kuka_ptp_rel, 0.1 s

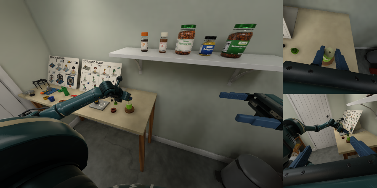R joints 43 27 -14 96 -59 87 -46, 440 -93 1082, -20 98 -8, 98 20 -5, 110. L joints 14 66 -13 118 -134 65 34, 509 372 896, 71 0 -71, 0 -100 0, 30. Torso joints 330. Base. Camera 106 43 1276, 72 41 -56, 49 -87 0

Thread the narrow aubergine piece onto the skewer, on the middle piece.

L: PTP_REL {A1 -0.23, A2 -0.01, A3 0.02, A4 -0.16, A5 -0.08, A6 -0.29, A7 -0.08}
L: GRIP(24.0)
